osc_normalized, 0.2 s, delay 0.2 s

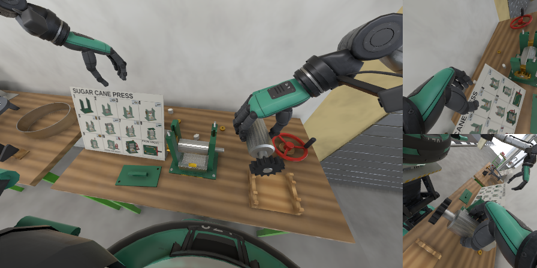R 325 -82 313, -1 -1 -100, -15 99 0, 49, tips 14 12 125, 21 76 125, 4 76 125, -12 77 122, -28 74 109. L 462 374 350, 0 -1 -100, -81 59 0, 42, tips 15 -19 125, 21 -76 125, 4 -75 125, -12 -76 122, -27 -78 109. Base. Head 10 48. Camera 95 13 573, 63 12 -77, 17 -98 -1

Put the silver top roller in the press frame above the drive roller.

[0.064, 0.184, 0.000, 0.004, 0.003, -0.401, 0.29, 0.000, 0.000, 0.000, 0.000, 0.000, 0.000, 0.000, 0.000, 0.000, 0.000, 0.000, 0.000, 0.000, 0.000, 0.000, 0.000, 0.000, 0.000, 0.000, 0.000, 0.000, 0.12, 0.000, 0.000, 0.000, 0.000, 0.000, 0.000, 0.000, 0.000, 0.000, 0.000, 0.000, 0.000, 0.000, 0.000, 0.000, 0.000, 0.000, 0.000, 0.000, 0.000]
